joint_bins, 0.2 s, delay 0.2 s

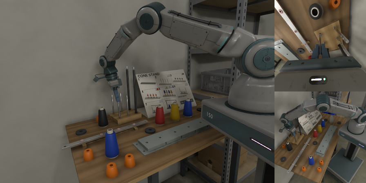R joints 30 60 -26 67 17 64 -58, 490 -450 147, -18 0 -98, 6 -100 -1, 9. Torso joints 613. Base. Camera 534 410 392, -18 -96 -23, -98 20 -5

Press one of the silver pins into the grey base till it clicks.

128 126 128 128 127 130 128 0 128 128 128 128
